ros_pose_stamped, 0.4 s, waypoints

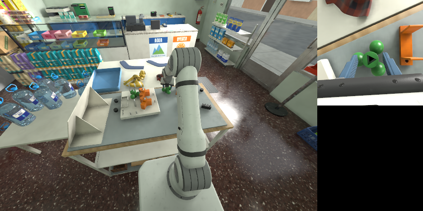R 743 -82 76, 41 -14 -90, -33 -94 0, 55. Base. Camera 1 136 678, 66 -12 -74, -18 -98 0
pose: {position: {x: 0.7426, y: -0.0818, z: 0.0765}, orientation: {x: 0.961, y: -0.164, z: 0.221, w: 0.037}}
gripper: {position: 0.0552}
base: {forward: 0.0000, left: 0.0000, turn_left: 0.000}

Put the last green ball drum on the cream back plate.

pose: {position: {x: 0.7429, y: -0.0818, z: 0.0770}, orientation: {x: 0.961, y: -0.164, z: 0.221, w: 0.037}}
gripper: {position: 0.0212}
